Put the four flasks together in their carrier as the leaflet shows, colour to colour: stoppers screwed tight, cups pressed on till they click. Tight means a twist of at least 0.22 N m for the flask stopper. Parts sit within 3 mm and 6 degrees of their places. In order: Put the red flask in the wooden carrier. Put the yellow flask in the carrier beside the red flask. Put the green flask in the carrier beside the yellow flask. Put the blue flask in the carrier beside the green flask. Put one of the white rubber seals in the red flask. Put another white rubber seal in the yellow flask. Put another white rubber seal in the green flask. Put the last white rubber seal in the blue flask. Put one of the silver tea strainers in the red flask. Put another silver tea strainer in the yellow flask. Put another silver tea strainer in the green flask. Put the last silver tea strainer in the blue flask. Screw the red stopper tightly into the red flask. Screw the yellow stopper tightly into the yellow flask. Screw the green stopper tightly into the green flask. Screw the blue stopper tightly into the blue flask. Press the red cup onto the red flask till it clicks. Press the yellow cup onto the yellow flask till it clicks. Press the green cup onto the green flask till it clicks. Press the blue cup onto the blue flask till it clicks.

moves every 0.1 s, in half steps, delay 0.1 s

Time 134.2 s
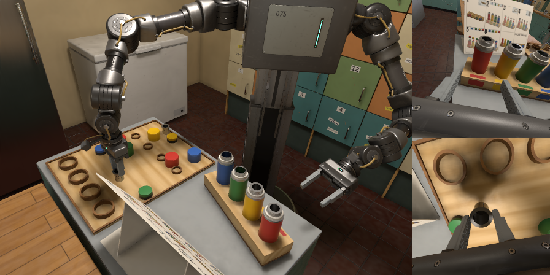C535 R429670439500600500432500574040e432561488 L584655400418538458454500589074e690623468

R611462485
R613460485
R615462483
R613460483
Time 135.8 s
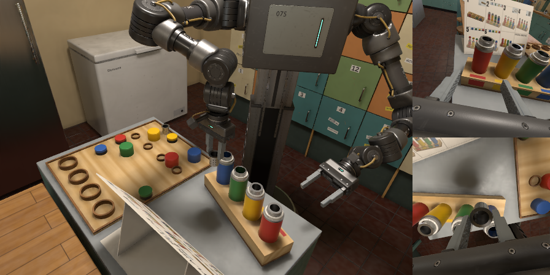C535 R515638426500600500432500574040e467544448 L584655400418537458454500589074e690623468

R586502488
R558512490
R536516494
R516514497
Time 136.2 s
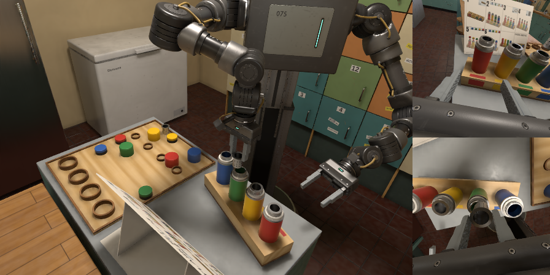C535 R531639424500600500432500574040e478546441 L584655400418538458454500589074e690623468

hold
hold
hold
hold
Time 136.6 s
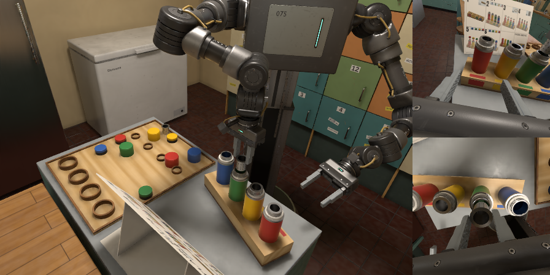C535 R532640424500600500432500574040e479547441 L584655400418538458454500589074e690623468

hold
R498504502
R498510502
R498518502
R500526500
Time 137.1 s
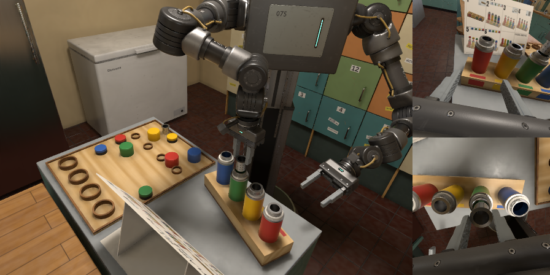C535 R532642424500600500432500574040e479548441 L584655400418538458454500589074e690623468

R500532500
R500534498
R500534500
R500530500
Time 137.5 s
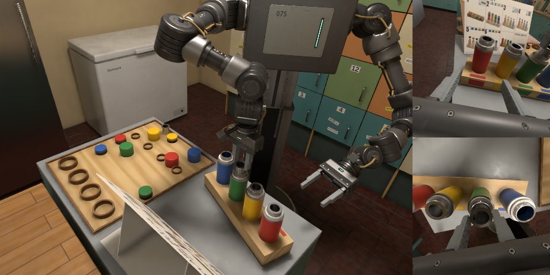C535 R532648424500600500432500574040e480553441 L584655400418538458454500589074e690623468

R500524500
hold
hold
hold
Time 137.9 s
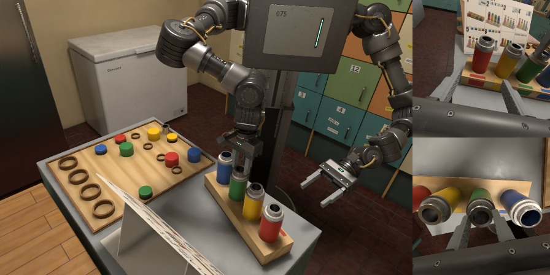C535 R532651424500600500432500574040e480555441 L584655400418538458454500589074e690623468

hold
hold
R500500500500502500514
R500500500500502500511
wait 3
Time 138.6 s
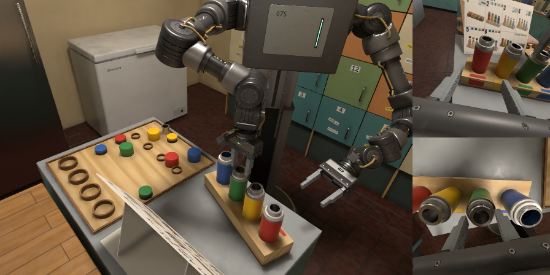C535 R532651424500600500433500574051e480555441 L584655400418538458454500589074e690623468

hold
R496494502e498488500
R492484506
R477476515
R455476528
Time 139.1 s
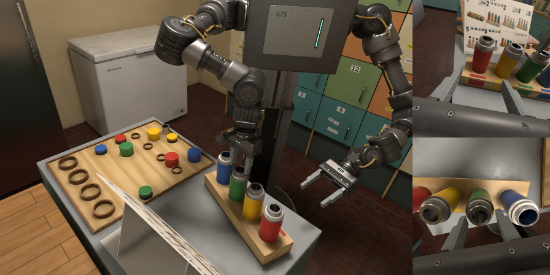C535 R530649425500600500433500574051e478552441 L584655400418538458454500589074e690623468

R432480541
R414484556
R405492566
R403500570
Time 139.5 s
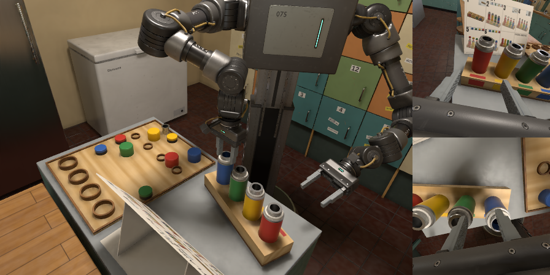C535 R515646435500600500433501574051e462550450 L584655400418538458454500589074e690623468

R407512574e413504572
R411526576e419510576
R417536578
R423546579
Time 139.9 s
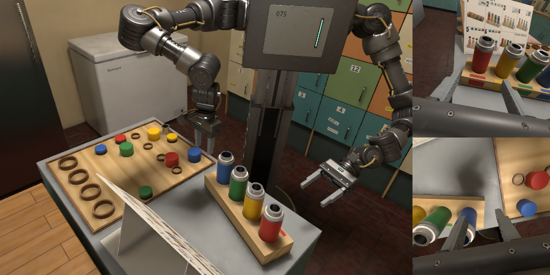C535 R497650449500600500433500574051e446552465 L584655400418538458454500589074e690623468

R430550583
R434554585
R438554589
R442552591
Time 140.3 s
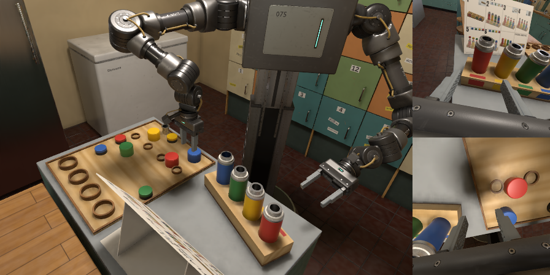C535 R484660466500600500433500574051e434560483 L584655400418538458454500589074e690623468

R444548594
R446544596
R446538600
R449532606
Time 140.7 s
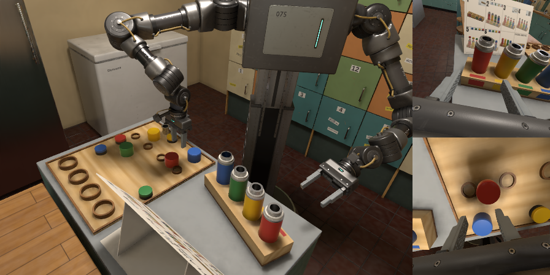C535 R473669484500600500433500574051e426564504 L584655400418538458454500589074e690623468

R453524608
R457520610
R459516612
R461514612
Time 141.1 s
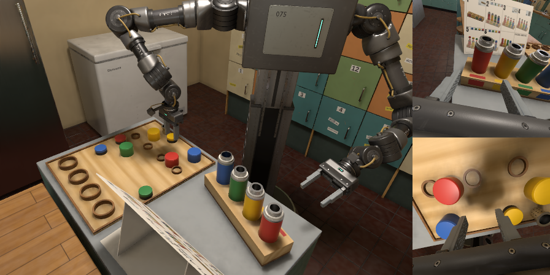C535 R465673506500600500433500574051e423561528 L584655400418538458454500589074e690623468

R463510612
R467510614e503458572
R470510605e504462544 Le498498502
R474512591e501474522
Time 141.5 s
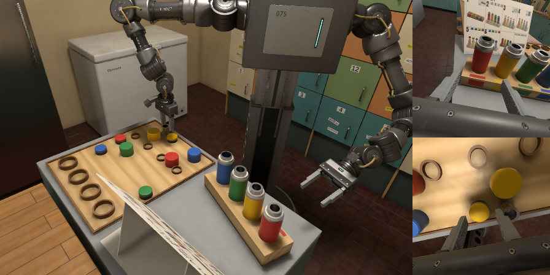C535 R458676528500600500433500574051e424553543 L584654400418537458454500589074e690622468

R479514567e498490508
R488516545e500504498
R495514524e498510492
R498508510
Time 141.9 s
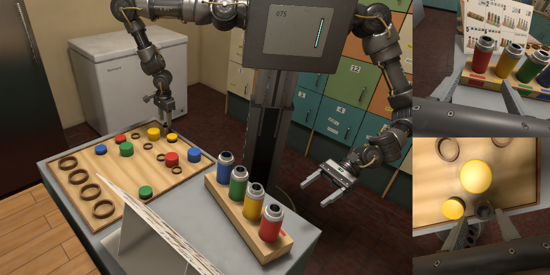C535 R455679538500600500433500574051e424553543 L584655400418538458454500589074e690623468

hold
R500500500
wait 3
R498512500
R498524500
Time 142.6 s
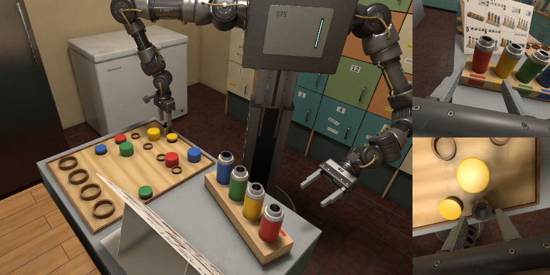C535 R455679538500600500433500574051e424553543 L584655400418538458454500589074e690623468

R498530500500498500500
R500526500
R500516500
hold
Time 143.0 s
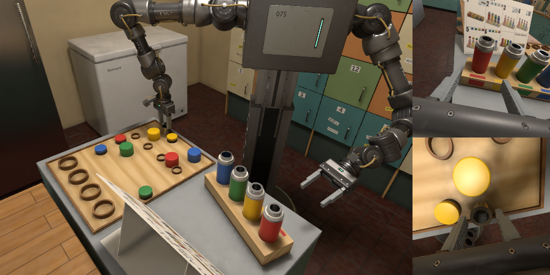C535 R455684538500600500432500574051e423558539 L584655400418538458454500589074e690623468

hold
R502500500500500500460
R500500500500500500460
R500500500500500500460
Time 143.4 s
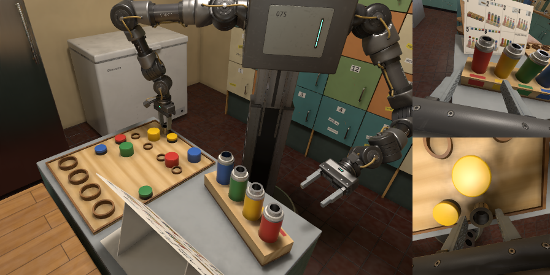C535 R455685538500600500432500574051e423558539 L584655400418538458454500589074e690623468

R500500500500500500460
R500500500500500500490
R500500500500500500490
R500496500500500500490
R500478500
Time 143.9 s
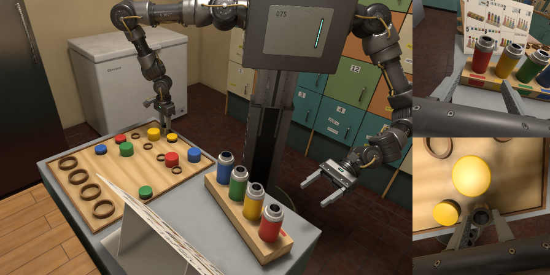C535 R455684538500600500432500574040e423558539 L584655400418538458454500589074e690623468

R500458500
R500442500
R502440500
R500458500
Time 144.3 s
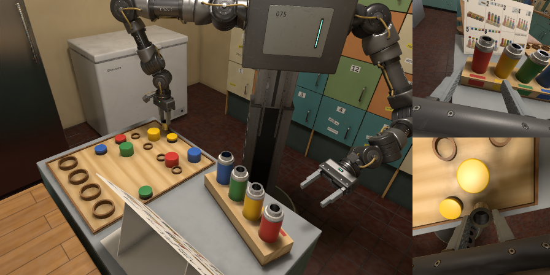C535 R455675538500600500432500574040e424549545 L584655400418538458454500589074e690623468

R500482500
hold
hold
hold
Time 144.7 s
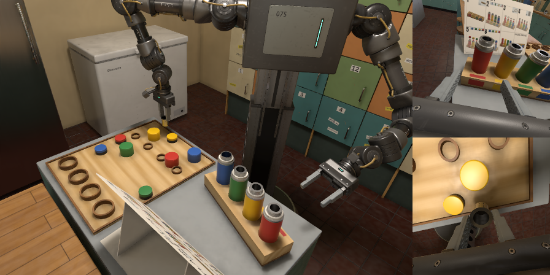C535 R455673538500600500432500574040e424546547 L584655400418538458454500589074e690623468

R495490486
R491480468
R486468445
R483458425
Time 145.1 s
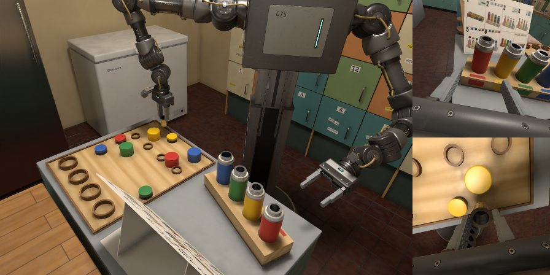C535 R453669533500600500432500574040e425544548 L584655400418538458454500589074e690623468

R480452405
R480450397
R489454390
R501460388
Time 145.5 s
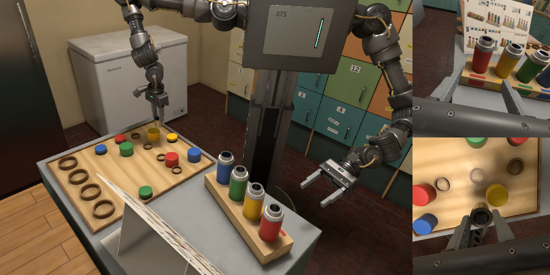C535 R450660513500600500432500574040e425543546 L584655400418538458454500589074e690623468

R517474385
R531486389
R545494390
R555496394
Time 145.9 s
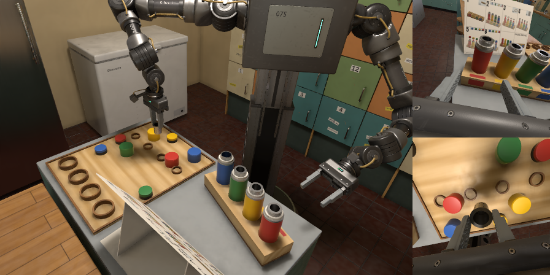C535 R455656492500600500432500574040e423555533 L584655400418538458454500589074e690623468

R564496399
R572492403
R576484409e525548377
R578474411e532520366
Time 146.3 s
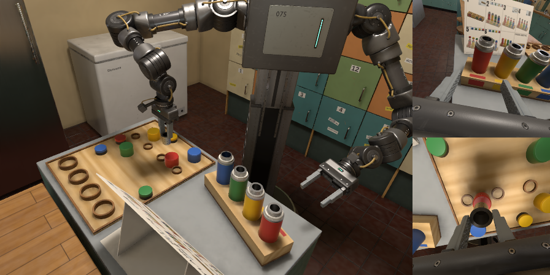C535 R468655473500600500432500574040e426568511 L584655400418538458454500589074e690623468

R578464417e536490366
R581458422e544474368
R585452428e551456372
R589452436e559442375
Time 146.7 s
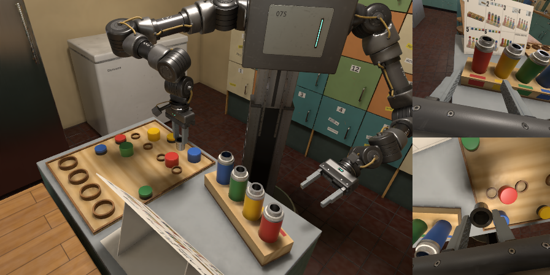C535 R484647457500600500432500574040e433564485 L584655400418538458454500589074e690623468

R596452444e569430379
R600458452e579426383
R606466461e591424392
R609478471e602428400
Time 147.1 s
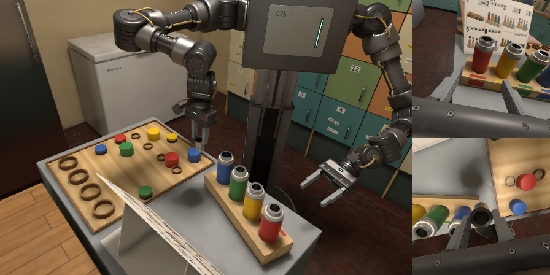C535 R503639447500600500432500574040e449550462 L584655400418538458454500589074e690623468

R599490482e602436416
R584502490e585462436
R558510496
R534516499
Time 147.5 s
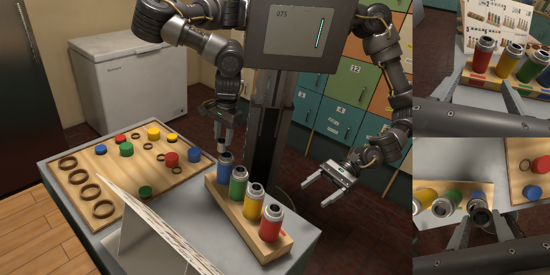C535 R520638444500600500432500574040e466542449 L584655400418537458454500589074e690623468

R514512499
hold
hold
hold
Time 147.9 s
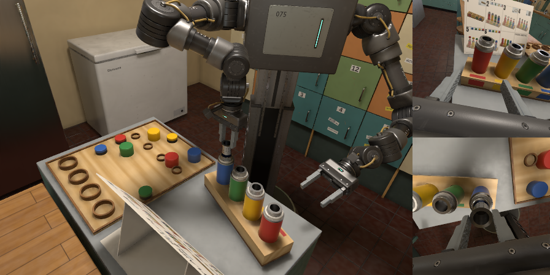C535 R521640444500600500432500574040e467544448 L584655400418538458454500589074e690623468

R500508500
R500516500
R500524500
R500528500
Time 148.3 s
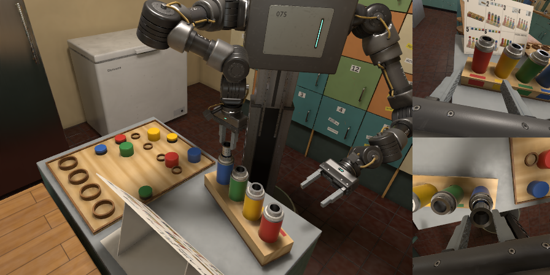C535 R521642444500600500432500574040e467546447 L584655400418538458454500589074e690623468

R500534500
R500538500
R500536500
R500528500
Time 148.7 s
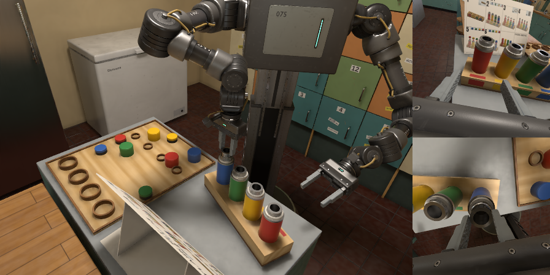C535 R521649444500600500432500574040e468552447 L584655400418538458454500589074e690623468

R500514500
R500504500
hold
hold
R500500500500502502514 L484510491
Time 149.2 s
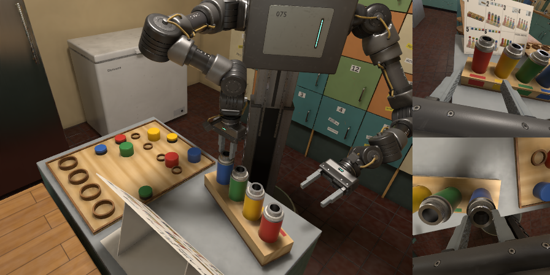C535 R521651444500600500432500574040e468553447 L584655400418538458454500589074e690623468

R498498500500500500511 L465522481
R494486502 L443536470
R482472505500498500521 L432542465
R454468510500490500500 L428544465
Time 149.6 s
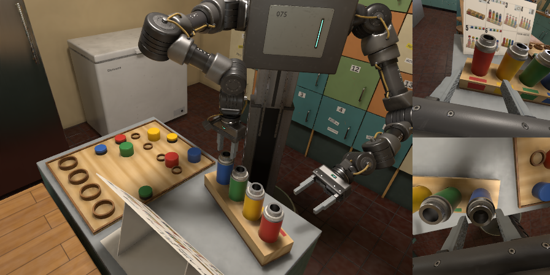C535 R520649444500600500432500573051e467551448 L574661395417537458455500589074e679626465

R427474519500482500500e432472549 L437540471
R401486528500474500500e413482570 L451530478
R389496537500470500500e408490584 L467520485
R386506541500464500500 L484510493
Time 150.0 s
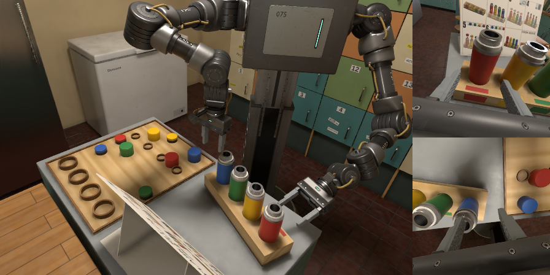C535 R503646449500600500422500562061e451548460 L564667390417537458455500589074e667628461

R388512547500462500500
R394520553500460500500
R398524556500460502500
R406530560500460502500
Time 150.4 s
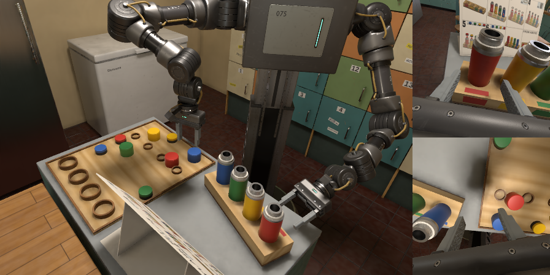C535 R482649459500600500408500540061e434550482 L564667389418538458454500589074e666627460

R411532562500460502500
R415534564500458500500
R417534564500458500500
R419534566500458500500
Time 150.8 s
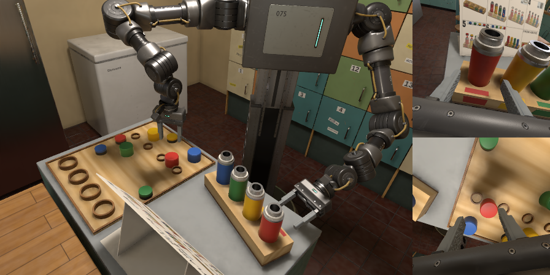C535 R465655471500600500401500513061e426554504 L564667389418538458454500589074e666627460

R419534566500458500500
R421532563500458500500
R417532566500458500500
R415530564500458500500
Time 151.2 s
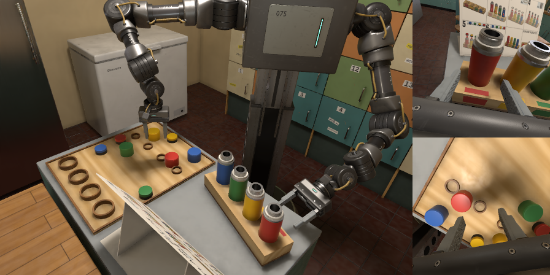C535 R450662483500600500401500485061e423556524 L564667390418538458454500589074e666627460

R413530566500458502500
R411528566498458502500
R409530568498460500500
R409530570500460500500
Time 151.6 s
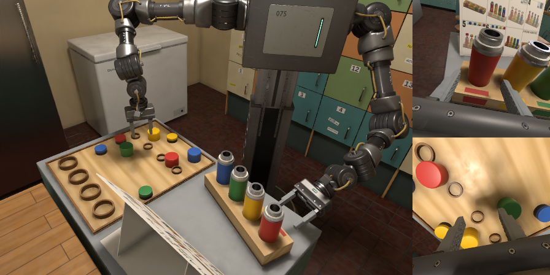C535 R432668496500600500409500459061e423555540 L564667390418538458454500589074e666627460

R409530570500462500500
R409532572500464502500
R411532568500466502500e500492508
R422532559500472502500e497494488
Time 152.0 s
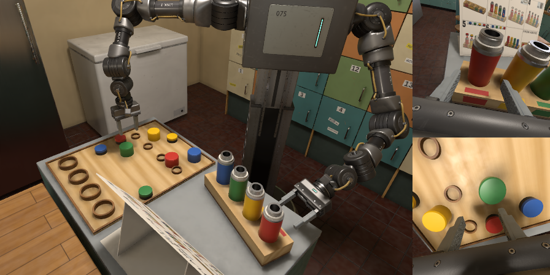C535 R414674510500600500421500438061e424554545 L564667390418538458454500589074e666627460

R436532549500478500500e495498476
R457530534500486500500
R475526519
R488514509
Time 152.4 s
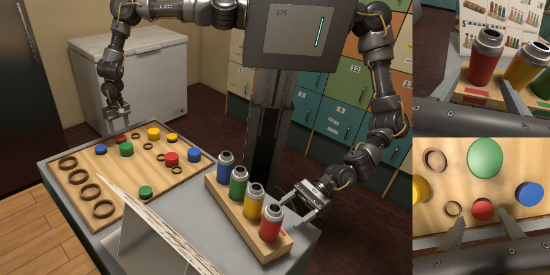C535 R405680517500600500429500430061e423555541 L563667390418538458454500589074e666627461

R496506504
hold
hold
hold
R500508500 L490506492
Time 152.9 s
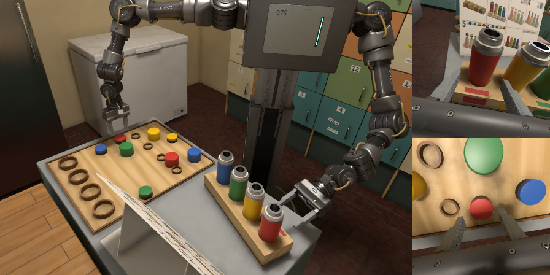C535 R404681518500600500429500430061e423555540 L564667390418538458454500589074e666627461

R502520500500498500500 L475512487
R502532498 L459518480
R500538498e499524470 L451522476
R498536498e503528476 L455520476
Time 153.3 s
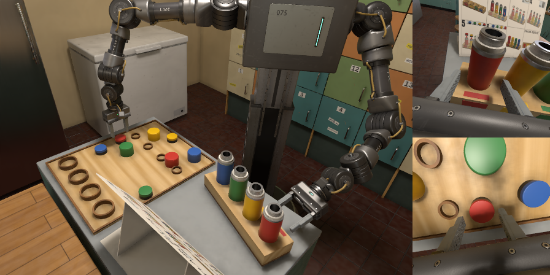C535 R405685518500600500429500429061e423558535 L558670387417537458454500589074e658627458

R500530500e503526482 L463516482
R502524502e501520484 L471512487
R502520502e504516490 L478510489
Re502510496 L486508493
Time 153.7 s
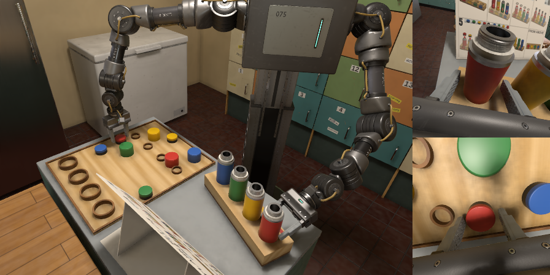C535 R404691518500600500429500429061e423563532 L551673383417537458454500589074e649626455

R500504500
hold
R502500500500500500460 L502498502500500500460
R502498500500500500460 L502498502500500500460
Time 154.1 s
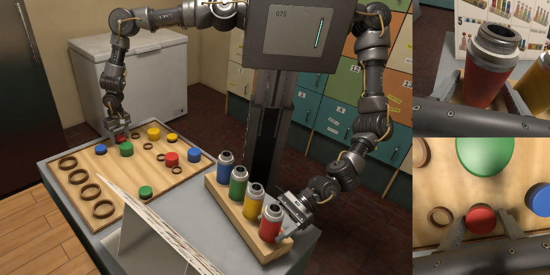C535 R404692518500600500429500429061e423564531 L550674382418537458454500589074e648626455

R500500500500500500460 L502500500500500500460
R500500500500500500460
R500500502500500500490 L500500500500500500460
R500500500500500500490 L500500500500500500490
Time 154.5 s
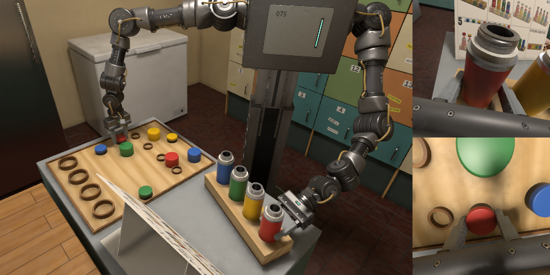C535 R404692518500600500429500429050e423564531 L550674383417538458454500589059e649626455

R500496500500500500490 L500500500500500500490
R500478500 L500500500500500500490
R500458500
R500440500
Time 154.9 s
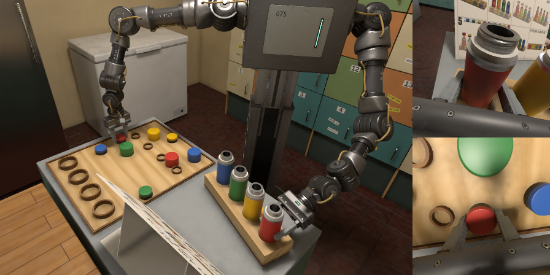C535 R404689518500600500429500429050e423561534 L550674383417538458454500589059e649626455

R502438500
R500456502
hold
hold
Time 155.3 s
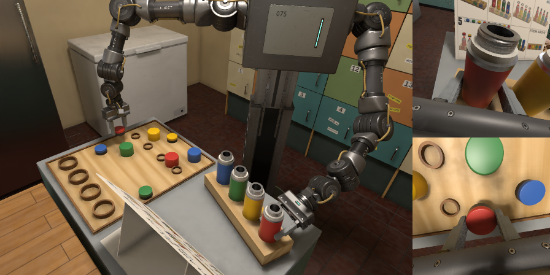C535 R404680518500600500429500429050e423554540 L550674383418537458454500589059e648626455

hold
hold
R514492489
R529484477500496500500
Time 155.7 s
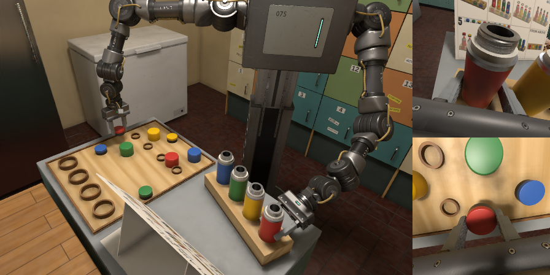C535 R405680517500600500429500429050e423554540 L550674383417537458454500589059e649626455

R552474460500492500500
R568466447500488500500
R581460436500486500500
R587460430500484500500
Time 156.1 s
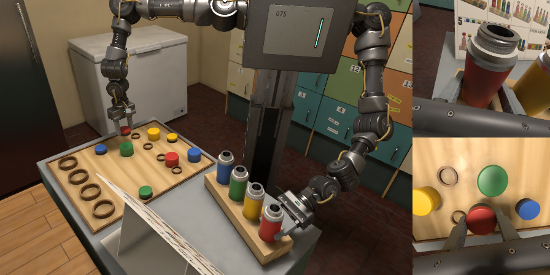C535 R417674508500600500434500424050e423552541 L550674383417537458454500589059e648626455

R589460426500482500500
R589462426500482500500
R591464422500480498500
R591466422500480498500
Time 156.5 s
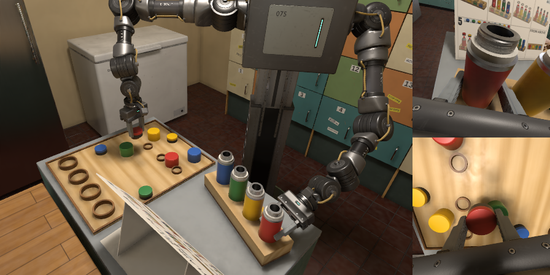C535 R434666494499600500444499417050e423554537 L550674383418537458454500589059e648626455

R591470420500480500500
R591472420502480500500
R589476418502478500500e506534402
R586476416500476500500e512528395
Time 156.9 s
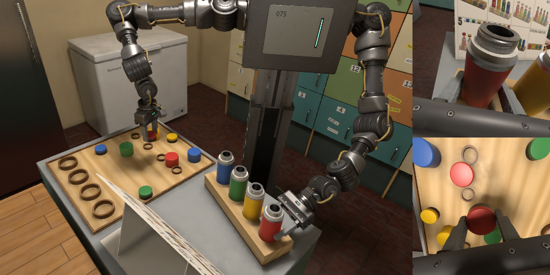C535 R452661478500600500456500410050e423560522 L550674383418537458454500589059e648626455

R586478416500476500500e519524387
R591478418500478500500e527524383
R588480416500478500500e535520380
R588478416500476500500e543498374
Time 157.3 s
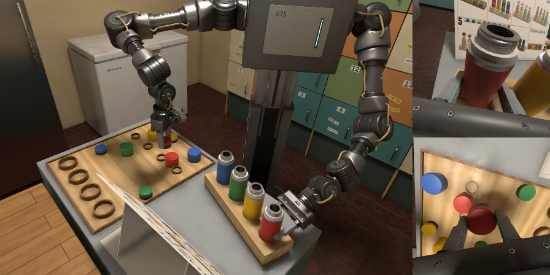C535 R469657462500600500471500404050e428565500 L550674383418537458454500589059e649626455

R588478416500476500500e552478370
R586476416500476500500e561460371
R588476416500476500500e567456379
R586474416500476500500e575462389
